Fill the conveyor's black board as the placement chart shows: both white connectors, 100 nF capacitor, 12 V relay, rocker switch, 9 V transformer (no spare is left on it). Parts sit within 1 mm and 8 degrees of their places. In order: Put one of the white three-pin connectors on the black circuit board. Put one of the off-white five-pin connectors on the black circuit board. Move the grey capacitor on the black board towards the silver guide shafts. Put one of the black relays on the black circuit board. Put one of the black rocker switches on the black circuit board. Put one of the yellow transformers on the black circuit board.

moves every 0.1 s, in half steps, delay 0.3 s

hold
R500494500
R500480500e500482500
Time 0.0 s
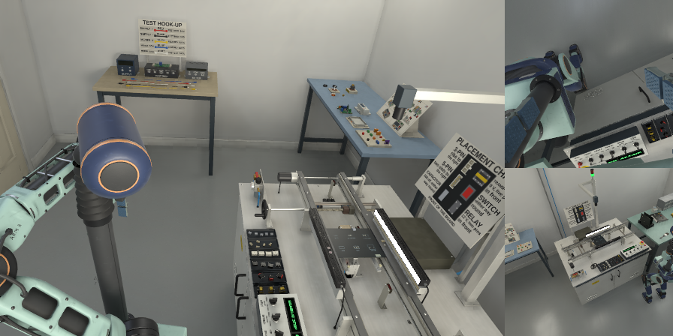C532 R420672431502600501508499600138e403615345

R500466500e500464500
R500460500e500456500
R500466500e500462500
R500476500e498474501
hold
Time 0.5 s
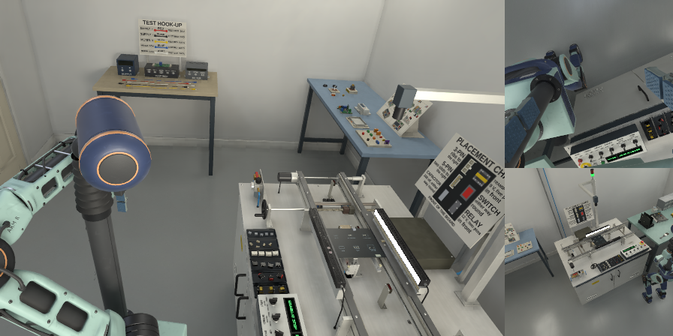C532 R420666431502600501508499600138e403609345

R500500500
hold
hold
hold
B500501500
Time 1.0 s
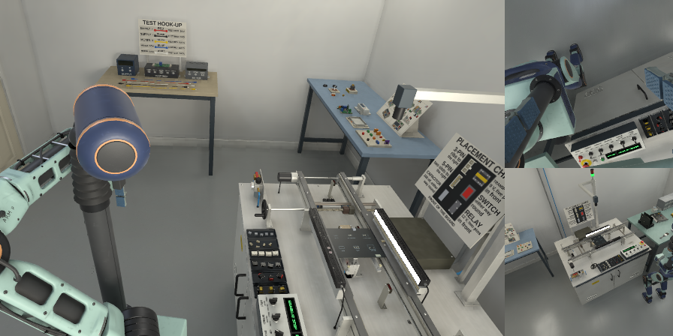C532 R420663431502600501508499600138e403606345

B500503501
B500506501
B499508501
B499511502
B499513502
B499515502
B498518503
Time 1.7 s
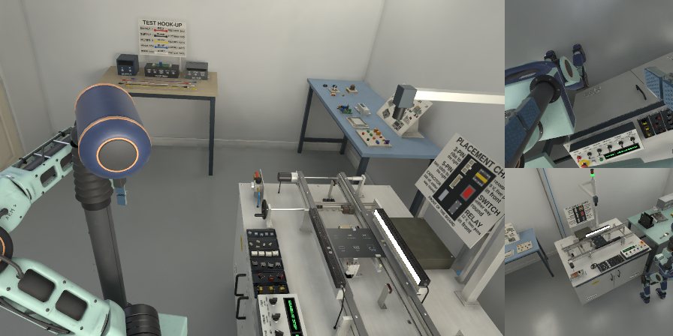C532 R420663433502600501507499600138e403606347

B498520504
B498522504
B499523504
B498525504
B498528504
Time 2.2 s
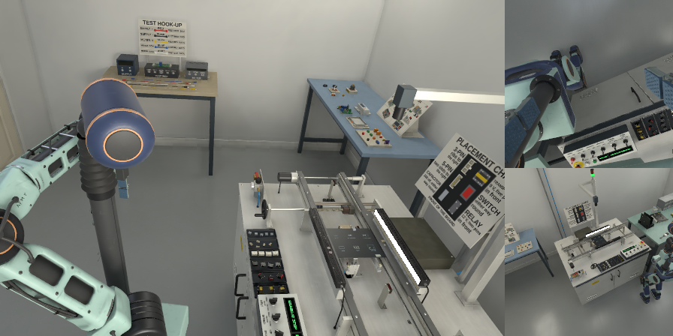C532 R419663441502600501506499600138e403606356

B498530505
B498531506
B497533506
B497534505
B497535505
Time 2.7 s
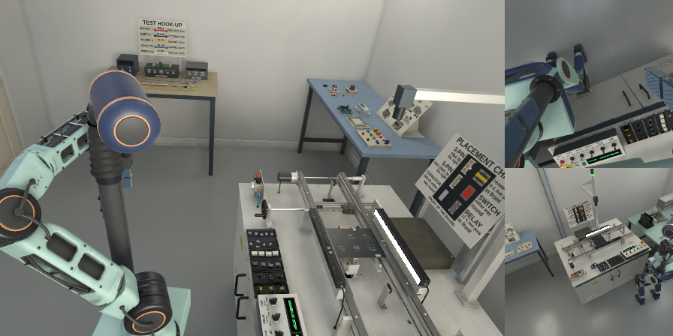C532 R418663457502600501504499600138e403606373

B497536506
B497537507
B497538507
B497539506
B497539506
